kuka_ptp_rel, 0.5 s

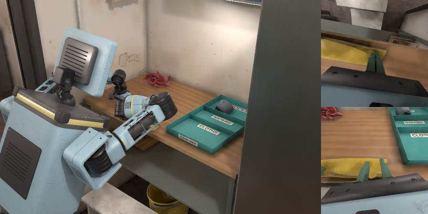R joints 139 12 -115 111 -136 78 101, 581 -16 61, 83 -1 -55, 11 -98 17, 30. L joints 124 33 -90 88 -89 87 -129, 584 163 33, 9 -5 -99, 8 100 -5, 2. Torso joints 372. Base. Camera -555 -1113 969, 66 58 -47, 66 -75 0

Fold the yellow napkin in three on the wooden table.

R: PTP_REL {A1 4.52, A2 6.51, A3 -0.39, A4 -1.46, A5 13.79, A6 -16.40, A7 -25.99}
R: GRIP(34.4)
L: PTP_REL {A1 0.15, A2 0.03, A3 0.07, A4 0.03, A5 0.06, A6 0.11, A7 0.00}
L: GRIP(1.4)
SET_torso({t1 -1.1})
